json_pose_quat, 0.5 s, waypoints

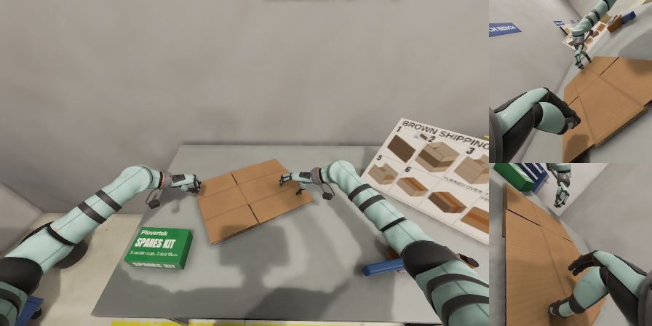R 603 -190 33, 12 24 -96, 44 86 27, 63, tips 13 2 104, 18 77 105, 3 77 105. L 556 183 73, 16 -27 -95, -48 82 -31, 0, tips 11 -40 102, 17 -38 104, 3 -40 104. Base. Head 0 33. Camera 157 0 563, 75 0 -66, 0 -100 0
{"right": {"position": [0.603, -0.190, 0.033], "rotation": [0.030, 0.232, 0.963, 0.132], "gripper": 0.063, "thumb": [0.013, 0.002, 0.104], "index": [0.018, 0.077, 0.105], "middle": [0.003, 0.077, 0.105]}, "left": {"position": [0.556, 0.183, 0.073], "rotation": [0.041, -0.259, 0.953, -0.151], "gripper": 0.000, "thumb": [0.011, -0.040, 0.102], "index": [0.017, -0.038, 0.104], "middle": [0.003, -0.040, 0.104]}, "base": [0.000, 0.000, 0.000], "head": [0.001, 0.574]}

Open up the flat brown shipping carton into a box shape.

{"right": {"position": [0.602, -0.189, 0.024], "rotation": [0.031, 0.233, 0.963, 0.131], "gripper": 0.062, "thumb": [0.013, 0.003, 0.104], "index": [0.018, 0.076, 0.105], "middle": [0.003, 0.076, 0.105]}, "left": {"gripper": 0.001, "thumb": [0.017, -0.066, 0.087], "index": [0.016, -0.021, 0.094], "middle": [0.004, -0.030, 0.099]}, "base": [0.000, 0.001, 0.000], "head": [0.002, 0.574]}
